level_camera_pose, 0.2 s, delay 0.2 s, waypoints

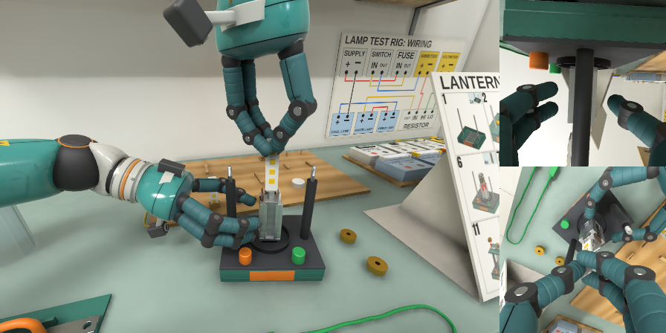R 26 66 222, 17 98 10, -76 7 65, 0, tips 0 -6 144, 12 2 145, -12 5 146. L -5 181 240, 94 34 0, 0 0 100, 50, tips 0 34 145, 12 -33 146, -12 -33 147. Base. Head -16 24. Camera 1078, 0 41 91, 100 0 0
R507516305517598510424507565000t500500500i500500500m500500500 L499545310594534500500500600050t500500500i500500500m500500500 B500500500 E500500

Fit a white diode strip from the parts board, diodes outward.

Rt500506497i500497499m500493497 L503547310594534501499500600049
